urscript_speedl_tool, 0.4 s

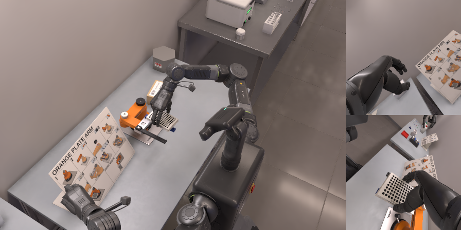R 28 1146 1063, 0 100 1, -55 1 -83, 76, tips 16 2 125, 23 93 126, 6 93 125, -10 43 56, -22 41 51. L -257 1051 585, -37 85 38, 59 53 -60, 30, tips 15 -24 124, 24 -69 126, 6 -69 125, -10 -40 66, -22 -40 59. Base. Camera 1423, 5 73 69, 100 -7 0

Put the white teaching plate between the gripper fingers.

speedl(in_tool([-0.003, 0.058, 0.058, 0.01, 0.02, -0.11]), a=5) # right
rq_move(92) # right
set_thumb([0.000, 0.000, 0.000]) # right
set_index([0.000, 0.000, 0.000]) # right
set_middle([0.000, 0.000, 0.000]) # right
set_ring([0.000, 0.000, 0.000]) # right
set_little([0.000, 0.000, 0.000]) # right
speedl(in_tool([-0.001, 0.000, 0.001, 0.00, 0.00, 0.00]), a=5) # left
rq_move(176) # left
set_thumb([0.000, 0.000, 0.000]) # left
set_index([0.000, 0.000, 0.000]) # left
set_middle([0.000, 0.000, 0.000]) # left
set_ring([0.000, 0.000, 0.000]) # left
set_little([0.000, 0.000, 0.000]) # left
set_base([0.000, 0.000, 0.000])
